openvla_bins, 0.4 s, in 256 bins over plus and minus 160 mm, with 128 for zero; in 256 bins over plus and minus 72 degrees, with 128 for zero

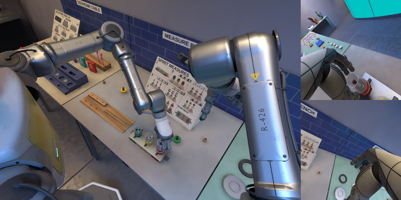R 200 21 528, -1 70 72, 87 -35 35, 104, tips 9 -10 133, 25 112 135, 7 113 135, -11 113 131. L 54 212 879, -1 69 72, -43 -66 62, 51, tips 13 -17 134, 26 -85 135, 7 -84 135, -11 -44 71. Base. Camera 892, 1 -70 -72

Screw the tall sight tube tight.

128 127 129 128 128 128 255 128 128 128 128 128 128 128 128 128 128 128 128 127 129 128 129 88 87 128 128 128 128 128 128 128 128 128 128 128 128 128 128 128 128
